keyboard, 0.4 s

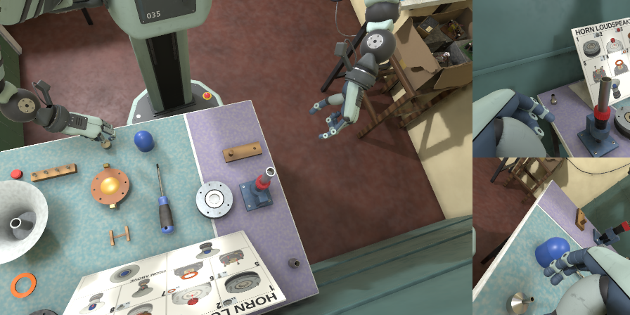R -299 740 325, 0 100 1, 100 0 4, 50, tips 13 8 105, 20 70 105, 5 70 105, -9 34 56. L 255 580 309, -64 75 -17, -25 0 97, 36, tips 13 -6 104, 13 -72 105, 5 -37 62, -8 -34 55. Base. Camera 807, 10 93 35, 99 -10 0

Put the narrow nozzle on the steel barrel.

R> f1 s1 x1 ring 0 -1 0 L> r1 w1 x1
